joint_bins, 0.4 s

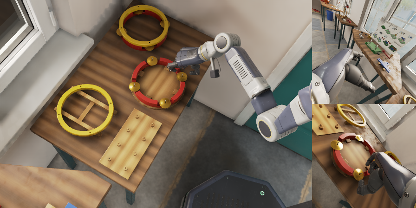R joints 55 12 -6 79 34 -71 -62, 417 -443 52, 2 0 -100, 99 14 2, 31, tips 16 15 108, 16 79 108, 6 44 74, -10 42 65, -22 40 58. L joints 8 -38 -3 142 -14 -37 81, 385 233 313, 78 -38 -50, -46 -89 -5, 96, tips 15 12 123, 21 -106 124, 4 -106 125, -13 -107 122, -28 -104 102. Torso joints 510. Base. Camera 425 204 1122, 5 -42 -91, -96 -26 7

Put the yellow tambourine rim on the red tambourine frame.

118 119 125 153 126 132 154 84 128 128 128 128 128 128 128 128 128 128 127 129 129 127 129 128 128 128 128 128 128 128 255 128 128 128 128 128 128 128 128 128 128 128 128 128 128 128 128 128 128 128
